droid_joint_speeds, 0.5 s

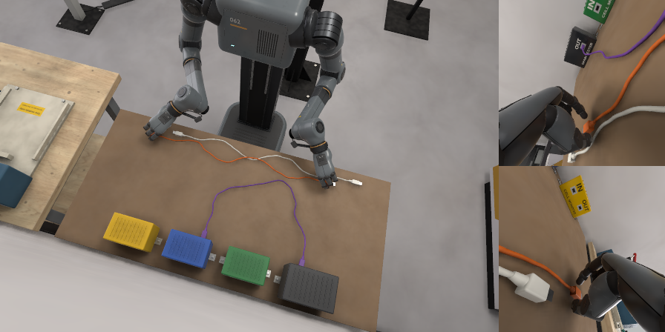R joints -13 20 -27 120 -45 -79 36, 457 -299 21, 10 -58 -81, 94 -21 26, 14, tips 16 25 123, 25 68 125, 6 44 75, -13 40 67. L joints -24 20 -9 124 -37 -67 30, 424 417 23, 6 57 -82, -92 -28 -27, 14, tips 15 -26 123, 25 -68 125, 6 -44 75, -13 -40 66. Torso joints 675. Base. Camera 883 188 1085, -36 -7 -93, -31 95 5

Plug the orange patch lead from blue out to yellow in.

[0.01, -0.01, -0.01, -0.02, 0.00, 0.00, 0.00, 0.95, -0.001, 0.007, 0.000, -0.003, -0.011, 0.000, 0.000, 0.000, 0.000, 0.000, 0.000, 0.000, 0.00, -0.01, -0.01, -0.01, -0.01, 0.01, 0.01, 0.95, -0.001, -0.003, 0.000, -0.001, 0.011, 0.000, 0.000, 0.000, 0.000, 0.000, 0.000, 0.000, 0.000, 0.000, 0.000, 0.000]
